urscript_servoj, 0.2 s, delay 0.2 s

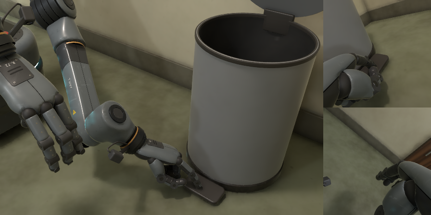R joints 51 44 -45 97 -142 78 -128, 602 -70 278, 0 0 -100, 100 0 0, 96, tips 17 -13 122, 29 106 123, 6 107 125, -18 107 121. L joints 37 6 -48 35 -19 -51 119, 690 144 12, 28 -10 -95, -64 -76 -11, 0, tips 36 -77 94, 30 -114 119, 6 -40 64, -13 -38 59. Torso joints 5. Camera 989 -277 630, -49 64 -59, 79 61 1
servoj([0.8882, 0.7677, -0.7773, 1.6931, -2.4767, 1.3655, -2.2369]) # right
rq_move(0) # right
set_thumb([0.017, -0.013, 0.122]) # right
set_index([0.029, 0.106, 0.123]) # right
set_middle([0.006, 0.107, 0.125]) # right
set_ring([-0.018, 0.107, 0.121]) # right
servoj([0.6383, 0.1066, -0.8311, 0.6182, -0.3295, -0.8851, 2.0773]) # left
rq_move(255) # left
set_thumb([0.036, -0.077, 0.094]) # left
set_index([0.030, -0.114, 0.119]) # left
set_middle([0.006, -0.040, 0.064]) # left
set_ring([-0.013, -0.038, 0.059]) # left
set_torso([0.005])

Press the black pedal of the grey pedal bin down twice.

servoj([0.8880, 0.7677, -0.7775, 1.6922, -2.4763, 1.3655, -2.2372]) # right
servoj([0.6247, 0.1182, -0.8032, 0.6685, -0.2913, -0.9090, 2.0210]) # left
set_thumb([0.035, -0.077, 0.094]) # left
set_index([0.028, -0.099, 0.124]) # left
set_middle([0.006, -0.040, 0.065]) # left
